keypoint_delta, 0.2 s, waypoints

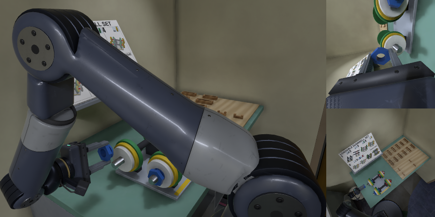R -183 361 571, 57 15 80, 4 98 -21, 46. Base. Camera 517, -1 37 93, 100 3 0

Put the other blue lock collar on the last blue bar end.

R496560503487481501509459507 B500500500
